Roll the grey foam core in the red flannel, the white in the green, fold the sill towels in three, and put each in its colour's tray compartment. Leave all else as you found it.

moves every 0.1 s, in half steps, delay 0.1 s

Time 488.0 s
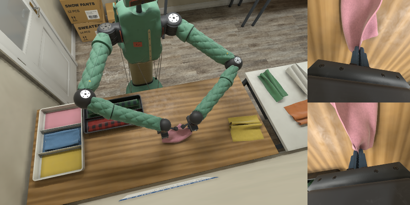C565 R514802324501600500522500403004e399700352 L566800335500600499477500597004e640730437

R500468487 L502476486
R500476491 L502484490
L500490496
hold
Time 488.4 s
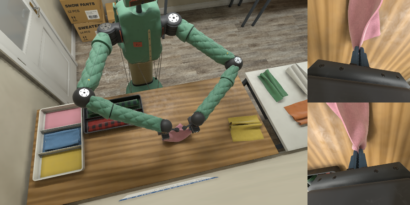C565 R515796321501600500522500403004e399697352 L567795332500600499477501597004e639729435

hold
hold
hold
R499498494e521508497 L499500494
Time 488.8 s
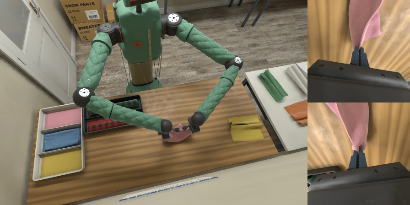C565 R515796321501600500522500403004e399697352 L567795332500600499477501597004e639729435

R500502487503500501500 L502502486503500501500
R503504474505500502500 L505508473505500502500
R506510466507502501500 L507512464507500501500
R511514457507502501500 L508514455507502501500
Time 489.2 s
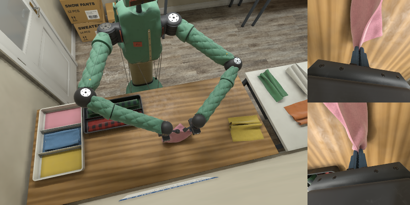C565 R515797318500600502522502403004e401698352 L568796329499600501477499597004e638729433

R511520453507500501500 L508516452510502502500
R508522450508500503500 L508520452510500502500
R507526453508500503500 L507524453507500501500
R508528455507500501500 L508528455507500501500e450514449
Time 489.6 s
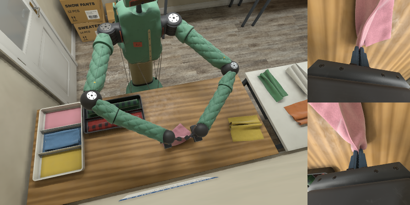C565 R518801308498600508522509403004e408704351 L570801318497600508478491597004e631732425

R508534456507500501500 L508532456507500501500e445518448
R507536457507500501500 L509534458507500501500e444524451
R506532460507500501500 L509536463507500501500
R504538465 L506538466
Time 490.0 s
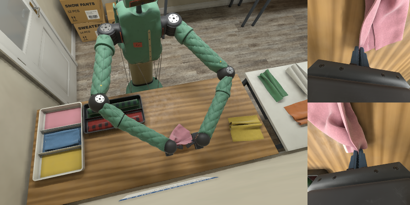C565 R520808298497599514522515404004e416712351 L572807309496599514478486596004e623734418

R504534471 L504532470502500499500
R501526484500500500500 L500524482
R500518491 L498518492
L499508498
